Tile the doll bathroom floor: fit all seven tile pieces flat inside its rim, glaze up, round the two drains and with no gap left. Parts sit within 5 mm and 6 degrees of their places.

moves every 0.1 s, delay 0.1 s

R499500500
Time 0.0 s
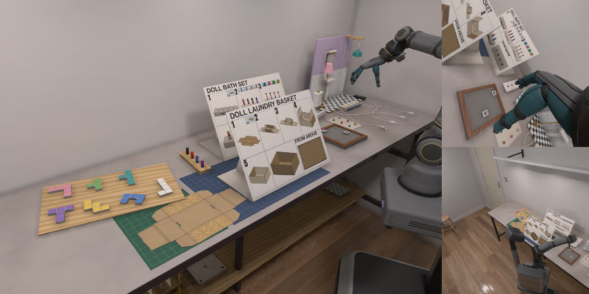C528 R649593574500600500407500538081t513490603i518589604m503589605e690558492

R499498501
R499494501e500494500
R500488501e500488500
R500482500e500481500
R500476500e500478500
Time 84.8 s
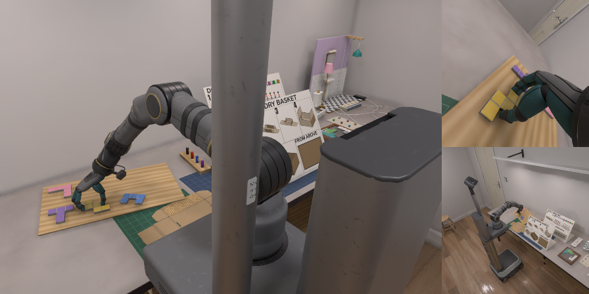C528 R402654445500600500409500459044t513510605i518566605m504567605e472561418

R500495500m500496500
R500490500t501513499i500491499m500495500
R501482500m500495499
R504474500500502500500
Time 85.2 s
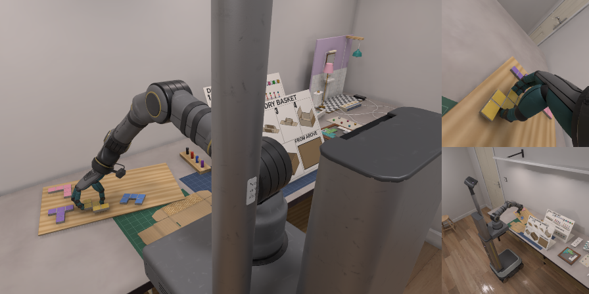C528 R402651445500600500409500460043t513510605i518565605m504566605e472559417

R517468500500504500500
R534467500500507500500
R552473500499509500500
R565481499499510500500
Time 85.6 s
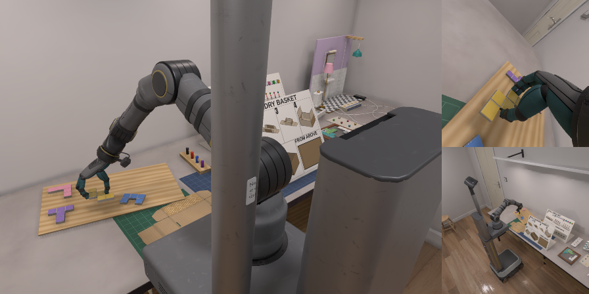C528 R412640445499600500406499467043t513510605i518565605m504566605e480544416

R571487499499510500500e540459495
R573490498500510499500
R574493498499511499500
R575494497499511499500
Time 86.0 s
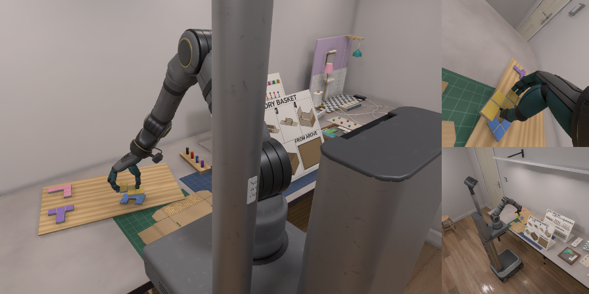C528 R438636445499600501402499480043t513510605i518565605m504566605e495530414

R576493497499511500500
R575491497500511500500
R575491497500511500500
R574493497499510499500
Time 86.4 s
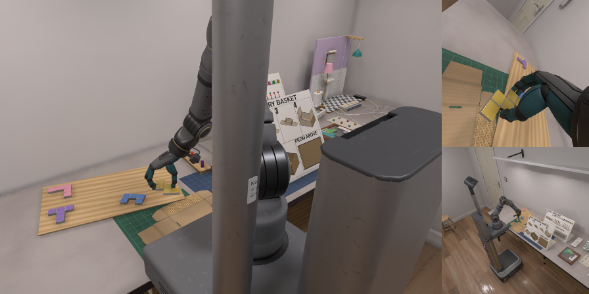C528 R465633444499600501400499494043t513510605i518565605m504566605e509522409

R574494497499510499500
R574494497499511499500
R574495497499511500500
R575495497499511500500
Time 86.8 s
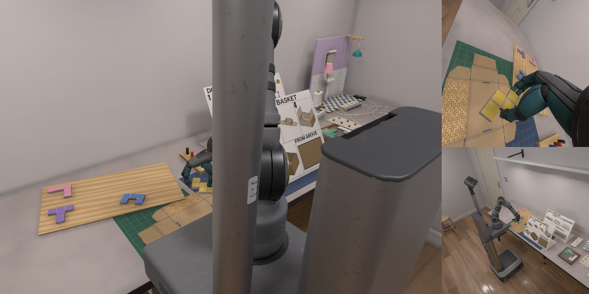C528 R492631443499600500400499507043t513510605i518565605m504566605e518518404

R575495498500511499500
R574494497500511499500
R568494497499510499500
R557495498499508500500
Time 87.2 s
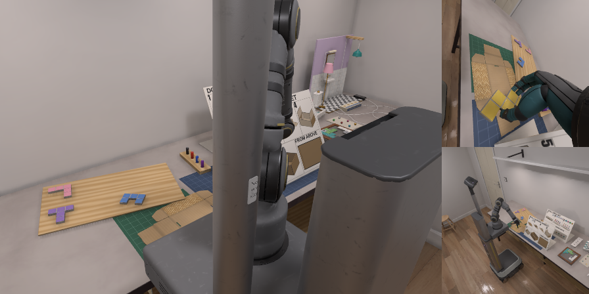C528 R518629442499600501402499521042t513510605i518565605m504566605e525517402

R536497499
R516499500500502499500
hold
hold
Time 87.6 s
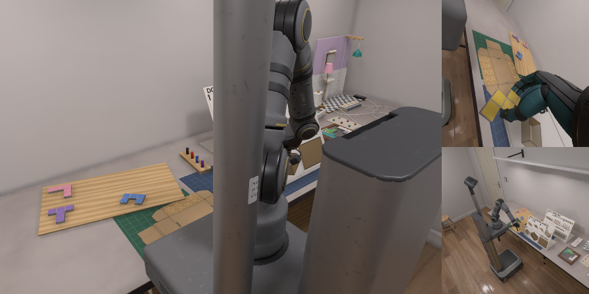C528 R527629442499600500403499525042t513510605i518565605m504566605e528518402

hold
hold
hold
R499500501
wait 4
B499497500
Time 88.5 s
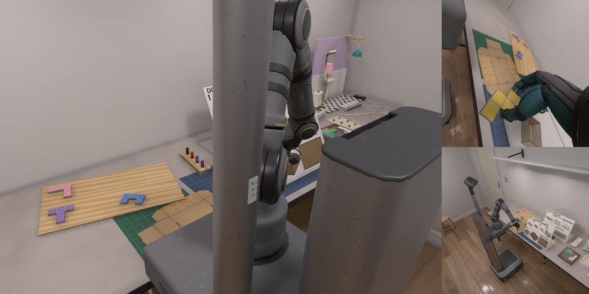C528 R527629442500600500403500525042t513510605i518565605m504566605e527518402

B498491500
B497484500
B497478500
B496472500
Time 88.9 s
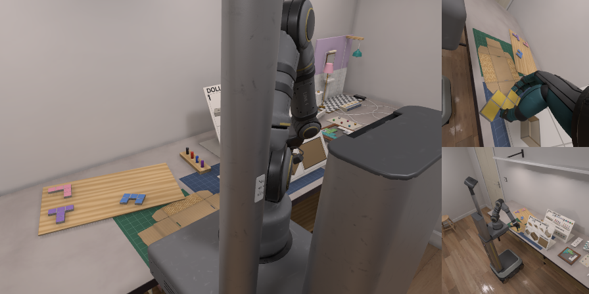C528 R531629444500600500403500525042t513510605i518565605m504566605e533518405

B494465500
B493459500
B492454500
B491450500
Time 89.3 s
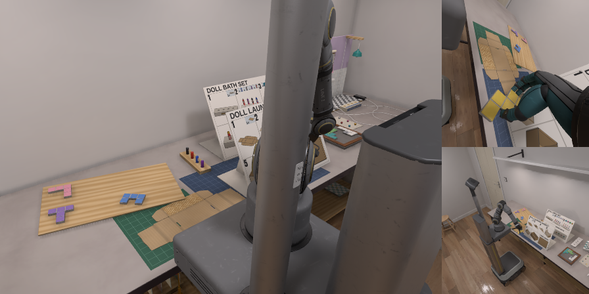C528 R545629452500600500403500525042t513510605i518565605m504566605e548518414

B490445500
B490441500
B489437500
B489434500
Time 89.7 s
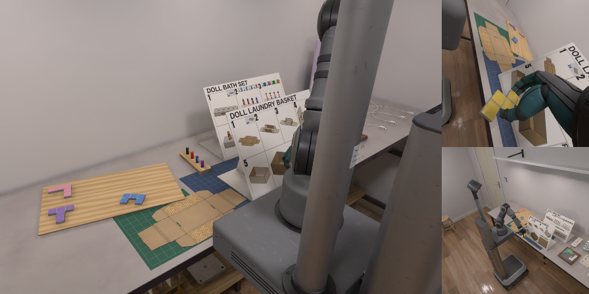C528 R567629465500600500403500525042t513510605i518565605m504566605e570518426

B488432501
B488430501
B487428500
B487428500
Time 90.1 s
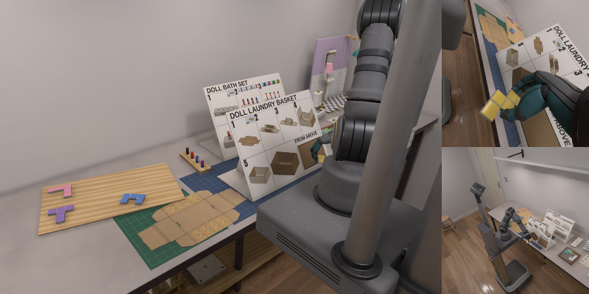C528 R593629480500600500403500525042t513510605i518565605m504566605e597518442

B488428500
B488428500
B488429500
B488431500
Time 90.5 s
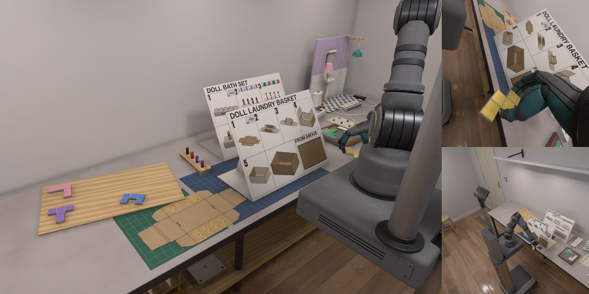C528 R620629496500600500403500525042t513510605i518565605m504566605e624518458

B488434500
B489437500
B490440500
B490443500
